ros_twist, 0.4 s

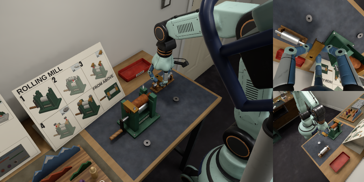R 361 -100 160, 1 1 -100, 16 99 1, 27, tips 0 -27 147, 12 10 146, -18 11 144. Base. Camera 47 519 820, 40 -56 -73, -81 -59 0

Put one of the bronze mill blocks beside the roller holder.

twist: {linear: {x: 0.000, y: -0.002, z: -0.221}, angular: {x: 0.00, y: 0.00, z: 0.00}}
gripper: {position: 0.012}
thumb: {thumb_x: 0.000, thumb_y: 0.000, thumb_z: 0.000}
index: {index_x: -0.016, index_y: 0.011, index_z: -0.007}
middle: {middle_x: 0.014, middle_y: 0.002, middle_z: -0.005}
cmd_vel: {linear: {x: 0.000, y: 0.000}, angular: {z: 0.000}}
